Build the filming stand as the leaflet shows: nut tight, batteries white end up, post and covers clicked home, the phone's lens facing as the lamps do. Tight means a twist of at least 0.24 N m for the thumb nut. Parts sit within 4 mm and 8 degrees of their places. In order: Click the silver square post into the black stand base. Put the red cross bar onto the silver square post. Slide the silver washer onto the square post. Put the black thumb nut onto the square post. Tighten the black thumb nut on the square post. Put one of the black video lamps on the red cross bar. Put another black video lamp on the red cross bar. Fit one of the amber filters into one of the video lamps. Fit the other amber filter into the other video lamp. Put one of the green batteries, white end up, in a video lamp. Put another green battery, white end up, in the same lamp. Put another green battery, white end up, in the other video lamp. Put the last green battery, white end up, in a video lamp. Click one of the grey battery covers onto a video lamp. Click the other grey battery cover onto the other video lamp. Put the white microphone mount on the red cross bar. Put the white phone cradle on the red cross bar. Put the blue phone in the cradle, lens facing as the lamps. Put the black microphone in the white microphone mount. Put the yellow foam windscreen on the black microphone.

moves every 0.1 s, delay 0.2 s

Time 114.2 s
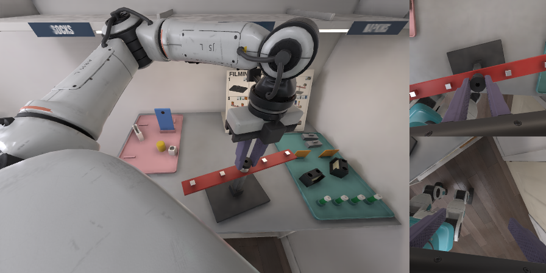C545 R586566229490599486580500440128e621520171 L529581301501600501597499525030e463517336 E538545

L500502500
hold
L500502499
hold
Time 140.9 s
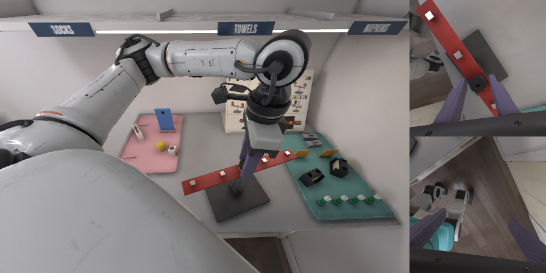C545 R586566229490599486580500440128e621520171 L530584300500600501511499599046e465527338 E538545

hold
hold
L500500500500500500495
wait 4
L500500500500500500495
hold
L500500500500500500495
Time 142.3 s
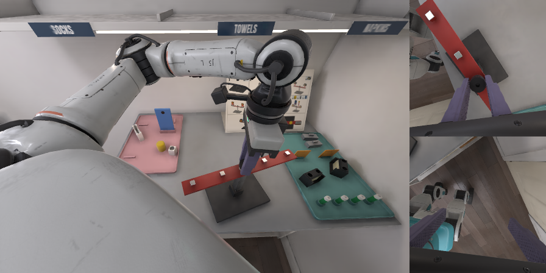C545 R586566229490599486580500440128e621520171 L530584300500600501511499599029e465527338 E538545

hold
L500500500500500500495
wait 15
L500500500500507500500
L500500500500522500500
L500500500500534500500
L500500500500538499500
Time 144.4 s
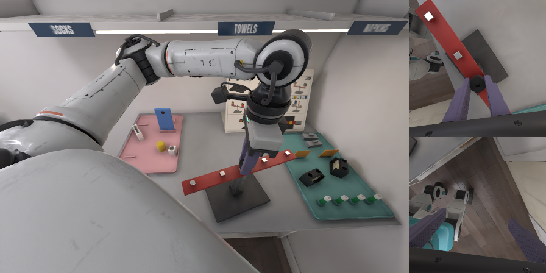C545 R586566229490599486580500440128e621520171 L530584300500600501515499599029e465528338 E538545

L500500500500539499500
L500500500500539500500
L500500500500539500500
L500500501500539499500
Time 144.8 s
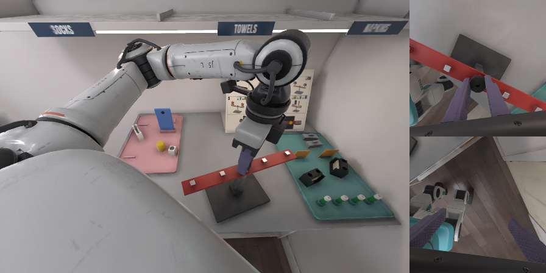C545 R586566229490599486580500440128e621520171 L529584300501600500565499576029e465530338 E538545

L500500501501539499500
L500500500501539499500
L500500500501539500500
L500500501500539500500
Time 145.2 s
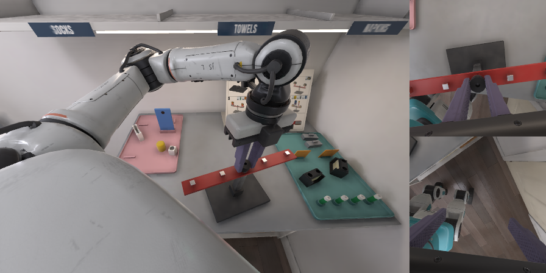C545 R586566229490599486580500440128e620520171 L529584301501600499596499527029e465532338 E538545

L500500501500539499500
L500500500501539499500
L500500500501539499500
L500500501500539499500
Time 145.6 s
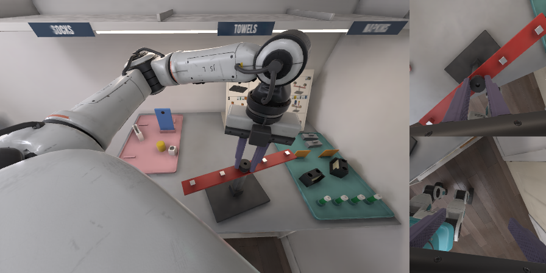C545 R586566229490599486580500440128e620520171 L529584301501600499595498468029e466534338 E538545

L500500500500539499500
L500500500500539499500
L500500500500539499500
L500500500500539499500
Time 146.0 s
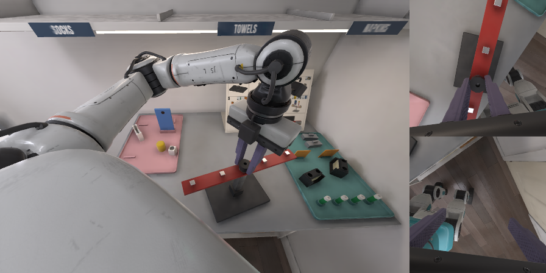C545 R586566229490599486580500440128e620520171 L529584302501600498560498420029e467536338 E538545

L500500500500539499500
L500500500500533500500
L500500500500518500500
hold
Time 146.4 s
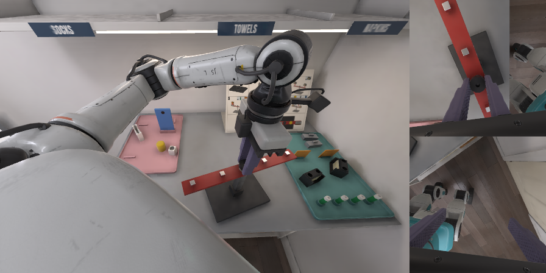C545 R586566229490599486580500440128e620520171 L530584302501600498504498400029e468538338 E538545

hold
L500500500500500500517
hold
hold
hold
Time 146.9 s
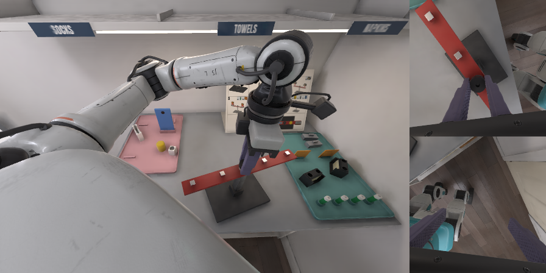C545 R586566229490599486580500440128e621520171 L530584302500600498488498401029e468538338 E538545

hold
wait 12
L500500500500495500500
L500500500500483500500
L500500500500474500500
